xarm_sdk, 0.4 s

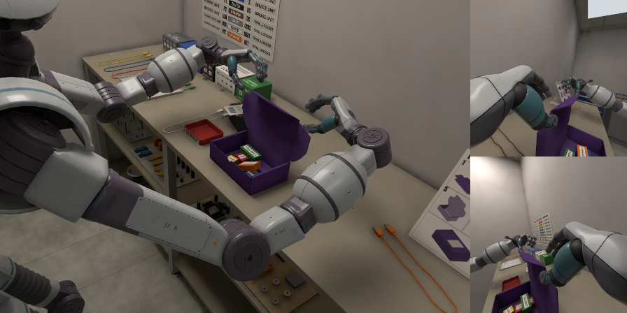R 847 -155 1112, -21 84 -51, 66 50 56, 50, tips 22 23 153, 30 93 154, 6 93 155. L 848 148 1110, -21 -84 -50, -67 50 -55, 51, tips 22 -22 153, 30 -93 155, 6 -93 154. Base. Camera 11 -875 1697, 50 65 -57, 81 -58 6
right.set_servo_cartesian([846.7, -155.2, 1111.5, 132.3, -41.3, 163.0])
right.set_gripper_position(358)
right.move_thumb(21.6, 22.6, 153.2)
right.move_index(30.1, 93.4, 154.3)
right.move_middle(5.7, 93.0, 154.8)
left.set_servo_cartesian([848.3, 148.2, 1110.4, -132.4, -41.6, -162.8])
left.set_gripper_position(362)
left.move_thumb(21.7, -22.2, 153.2)
left.move_index(29.6, -93.2, 154.7)
left.move_middle(5.6, -93.2, 154.3)
base.move(0.0, 0.0, 0.0)

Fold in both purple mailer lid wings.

right.set_servo_cartesian([847.0, -159.7, 1108.6, 150.9, -38.9, 139.8])
right.move_thumb(21.7, 23.2, 153.1)
right.move_index(30.1, 94.0, 154.7)
right.move_middle(5.7, 93.1, 154.7)
left.set_servo_cartesian([848.9, 154.8, 1108.5, -151.3, -39.0, -139.4])
left.set_gripper_position(363)
left.move_thumb(21.6, -21.6, 153.3)
left.move_index(29.6, -93.8, 154.8)
left.move_middle(5.8, -93.4, 154.0)
base.move(-0.1, 0.2, 0.0)
